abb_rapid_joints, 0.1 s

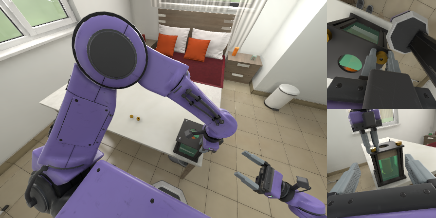R joints 125 112 23 121 151 65 -136, 356 -227 189, 28 96 4, 96 -28 0, 94. L joints 143 -10 49 106 -16 -52 5, 365 -62 184, 0 -1 -100, -98 -22 0, 24. Torso joints 761. Base. Camera 120 30 691, 58 25 -77, 39 -92 0
T_ROB_R: MoveAbsJ [124.7,111.8,22.7,120.8,150.7,65.3,-135.9], vmax, fine, tool0;
T_ROB_R: g_MoveTo 94.0;
T_ROB_L: MoveAbsJ [143.1,-10.4,48.7,106.0,-16.1,-52.2,4.5], vmax, fine, tool0;
T_ROB_L: g_MoveTo 23.6;
Set_torso [760.5];
Set_base [0.0,0.0,0.0];

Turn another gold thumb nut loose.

T_ROB_L: MoveAbsJ [143.1,-10.4,48.7,105.9,-16.1,-52.2,4.5], vmax, fine, tool0;
T_ROB_L: g_MoveTo 40.1;
Set_base [0.2,-0.1,0.0];
